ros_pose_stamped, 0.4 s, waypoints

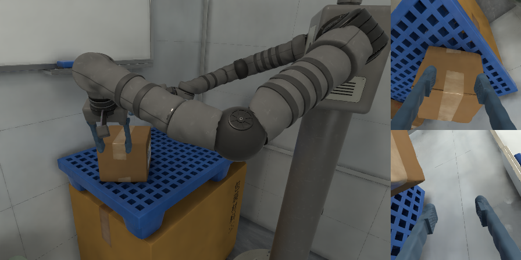R 732 102 937, 73 66 -19, 32 -8 94, 62. L 600 381 893, 17 -37 -91, 91 40 0, 62. Camera 184 904 1205, 29 -89 -36, -94 -33 6
right_pose: {position: {x: 0.7321, y: 0.1023, z: 0.9373}, orientation: {x: 0.408, y: 0.654, z: 0.613, w: 0.175}}
right_gripper: {position: 0.0617}
left_pose: {position: {x: 0.6000, y: 0.3812, z: 0.8934}, orientation: {x: 0.534, y: 0.819, z: -0.113, w: 0.175}}
left_gripper: {position: 0.0617}

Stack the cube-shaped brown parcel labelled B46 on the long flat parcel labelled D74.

right_pose: {position: {x: 0.7184, y: 0.1106, z: 0.9276}, orientation: {x: 0.376, y: 0.761, z: 0.514, w: 0.119}}
left_pose: {position: {x: 0.6000, y: 0.3814, z: 0.8934}, orientation: {x: 0.534, y: 0.819, z: -0.113, w: 0.176}}
